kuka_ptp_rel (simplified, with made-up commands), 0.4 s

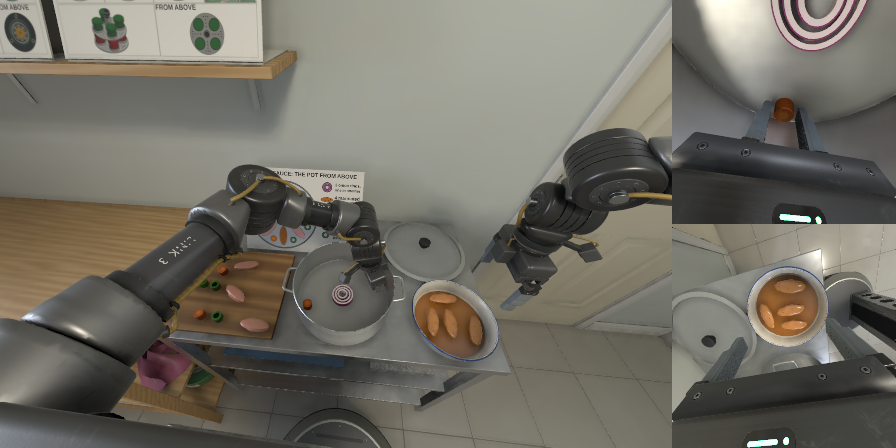R joints 118 47 -118 124 -74 12 -105, 439 -320 226, 0 0 -100, -100 2 0, 110. L joints 86 -6 -116 75 -51 -2 106, 525 -75 29, 9 -22 -97, 92 40 0, 34. Torso joints 803. Base. Camera 132 8 662, 71 7 -70, 10 -99 0

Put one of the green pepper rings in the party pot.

R: PTP_REL {A1 -0.68, A2 -0.03, A3 -0.23, A4 -0.11, A5 0.36, A6 -0.74, A7 -0.08}
L: PTP_REL {A1 5.62, A2 9.69, A3 1.45, A4 13.88, A5 -1.49, A6 -0.74, A7 0.87}
L: GRIP(42.4)
SET_torso({t1 5.1})
